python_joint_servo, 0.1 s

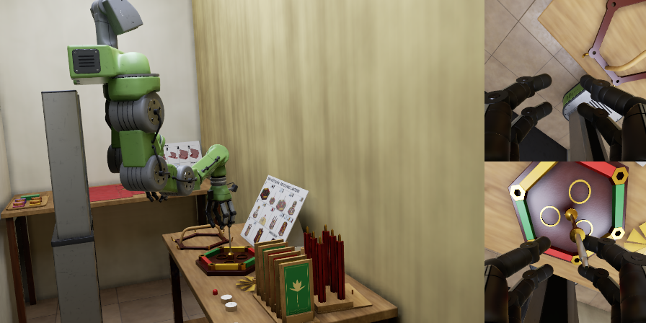R joints -50 3 57 42 134 128 -114, 390 170 163, 0 0 -100, 47 -89 0, 31, tips 18 -23 146, 18 24 147, -18 23 147, -18 -23 147. L joints 70 -17 80 44 128 137 -167, 222 592 200, -1 0 -100, 71 -71 0, 30, tips 18 23 147, 18 -23 147, -18 -23 147, -18 23 147. Torso joints 759. Base. Camera -53 -1528 642, 30 94 -14, 95 -31 -6
right.servo_j([-0.871, 0.057, 0.999, 0.727, 2.341, 2.237, -1.984])
right.gripper.move(0.031)
right.move_thumb(0.018, -0.023, 0.146)
right.move_index(0.018, 0.024, 0.147)
right.move_middle(-0.018, 0.023, 0.147)
right.move_ring(-0.018, -0.023, 0.147)
left.servo_j([1.224, -0.298, 1.389, 0.776, 2.238, 2.385, -2.911])
left.gripper.move(0.030)
left.move_thumb(0.018, 0.023, 0.147)
left.move_index(0.018, -0.023, 0.147)
left.move_middle(-0.018, -0.023, 0.147)
left.move_ring(-0.018, 0.023, 0.147)
torso.move(0.759)
base.move(0.000, 0.000, 0.000)

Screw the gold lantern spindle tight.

right.servo_j([-0.855, 0.040, 1.065, 0.653, 2.364, 2.196, -2.453])
right.gripper.move(0.019)
right.move_index(0.018, 0.023, 0.147)
right.move_middle(-0.018, 0.022, 0.147)
right.move_ring(-0.018, -0.022, 0.147)
left.servo_j([1.223, -0.292, 1.384, 0.773, 2.240, 2.383, -2.910])
left.move_index(0.018, -0.023, 0.146)
left.move_middle(-0.018, -0.023, 0.146)
left.move_ring(-0.018, 0.023, 0.146)
